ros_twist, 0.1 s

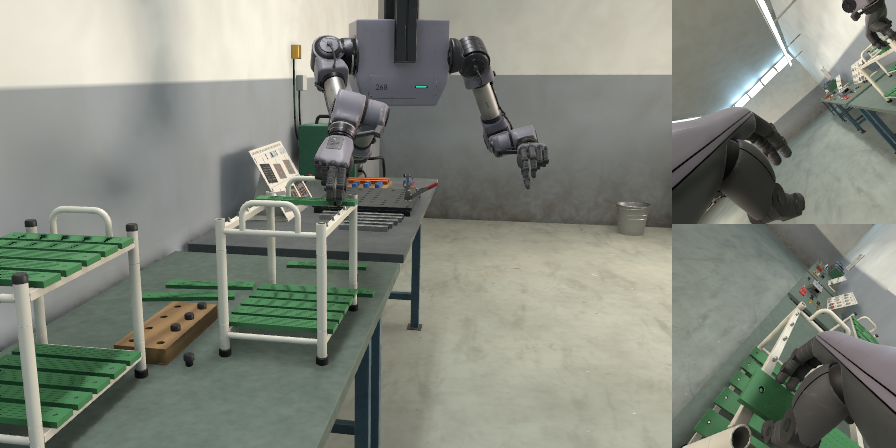R 663 -271 281, -1 -8 -100, 94 -33 1, 43, tips 15 14 124, 23 72 126, 5 73 126, -12 43 56, -28 40 50. L 393 284 272, 62 -11 -78, -74 24 -63, 43, tips 15 -18 124, 23 -76 126, 5 -75 126, -11 -40 66, -27 -38 60. Base. Camera 2190 -466 556, -97 12 -21, 12 99 0

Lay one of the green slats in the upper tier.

right_twist: {linear: {x: 0.001, y: -0.005, z: 0.035}, angular: {x: 0.00, y: 0.00, z: 0.00}}
right_gripper: {position: 0.047}
right_thumb: {thumb_x: -0.001, thumb_y: 0.024, thumb_z: 0.003}
right_index: {index_x: 0.000, index_y: 0.000, index_z: 0.000}
right_middle: {middle_x: 0.000, middle_y: 0.000, middle_z: 0.000}
right_ring: {ring_x: 0.000, ring_y: -0.002, ring_z: 0.013}
right_little: {little_x: 0.005, little_y: -0.007, little_z: 0.013}
left_twist: {linear: {x: 0.000, y: 0.000, z: 0.000}, angular: {x: 0.00, y: 0.00, z: 0.00}}
left_gripper: {position: 0.043}
left_thumb: {thumb_x: 0.000, thumb_y: 0.000, thumb_z: 0.000}
left_index: {index_x: 0.000, index_y: 0.000, index_z: 0.000}
left_middle: {middle_x: 0.000, middle_y: 0.000, middle_z: 0.000}
left_ring: {ring_x: 0.000, ring_y: 0.000, ring_z: 0.000}
left_little: {little_x: 0.000, little_y: 0.000, little_z: 0.000}
cmd_vel: {linear: {x: 0.000, y: 0.000}, angular: {z: 0.00}}
